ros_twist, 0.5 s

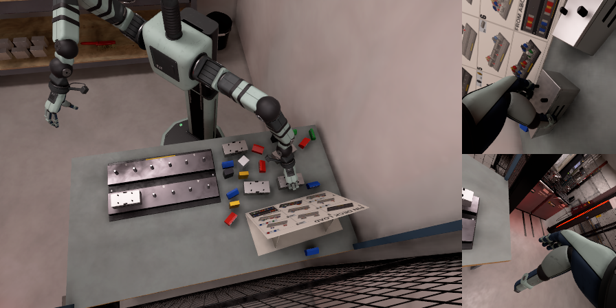R 539 -159 1178, 0 0 -100, 100 0 0, 81, tips 13 -10 103, 18 89 104, 3 90 105, -11 90 102. L 123 713 910, -24 24 -94, -70 -71 0, 50, tips 13 -9 105, 17 -71 106, 3 -72 105, -11 -72 102. Base. Camera 689 636 2129, -38 -17 -91, -56 82 8

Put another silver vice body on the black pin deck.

right_twist: {linear: {x: 0.000, y: 0.001, z: 0.000}, angular: {x: 0.00, y: 0.00, z: 0.00}}
right_gripper: {position: 0.081}
right_thumb: {thumb_x: 0.000, thumb_y: 0.000, thumb_z: 0.000}
right_index: {index_x: 0.000, index_y: 0.000, index_z: 0.000}
right_middle: {middle_x: 0.000, middle_y: 0.000, middle_z: 0.000}
right_ring: {ring_x: 0.000, ring_y: 0.000, ring_z: 0.000}
left_twist: {linear: {x: 0.015, y: -0.014, z: 0.084}, angular: {x: 0.00, y: 0.00, z: 0.00}}
left_gripper: {position: 0.034}
left_thumb: {thumb_x: 0.000, thumb_y: -0.005, thumb_z: -0.004}
left_index: {index_x: 0.000, index_y: 0.007, index_z: -0.004}
left_middle: {middle_x: 0.000, middle_y: 0.006, middle_z: -0.002}
left_ring: {ring_x: 0.001, ring_y: 0.002, ring_z: -0.002}
cmd_vel: {linear: {x: 0.000, y: 0.000}, angular: {z: 0.000}}
